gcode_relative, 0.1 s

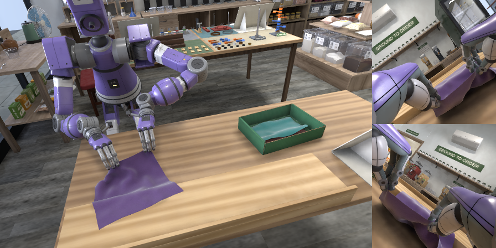R 592 8 70, 59 27 -76, 70 31 65, 0, tips 15 40 125, 21 54 126, 4 53 126, -13 53 122. L 555 132 82, 59 -3 -81, -81 5 -59, 0, tips 13 -40 125, 20 -49 125, 4 -48 126, -13 -47 122. Base. Camera 1262 182 658, -81 13 -57, 21 97 -7

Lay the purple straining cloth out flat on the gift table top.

T1 M100 (thumb) -0.2 2.8 0.2
T1 M100 (index) 0.1 -2.8 -0.8
T1 M100 (middle) 0.0 -2.3 0.0
T1 M100 (ring) 0.0 -2.3 0.0
